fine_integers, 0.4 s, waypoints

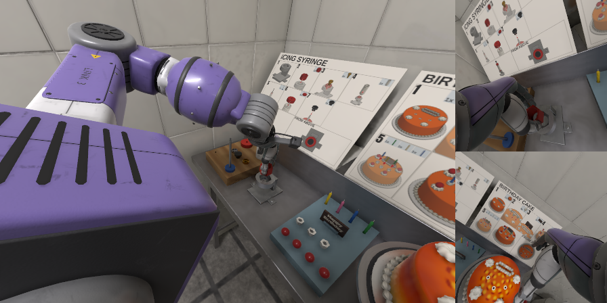R 478 -86 385, 0 0 -100, 100 0 0, 96, tips 15 -12 123, 21 106 124, 4 106 125, -13 107 122. L 467 354 119, -1 0 -100, -86 -50 0, 29, tips 15 -23 124, 23 -67 125, 6 -67 125, -10 -43 55. Base. Head 58 35. Camera 153 74 458, 43 69 -58, 85 -53 0
47760,-8571,38543,22217,22210,3,9600,1494,-1194,12309,2112,10564,12424,395,10617,12530,-1255,10667,12163,46680,35367,11918,27241,-15635,-127,2894,1506,-2287,12443,2317,-6657,12529,584,-6706,12507,-1008,-4305,5529,0,0,0,10126,6175

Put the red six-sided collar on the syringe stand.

47776,-8520,38506,22214,22215,-1,9600,1493,-1193,12310,2112,10562,12425,393,10616,12531,-1256,10666,12164,46743,35091,10518,27238,-15602,-33,1440,1634,-4092,12038,2250,-5742,12297,560,-5908,12224,-1006,-4309,5522,6,4,-3,10117,6175
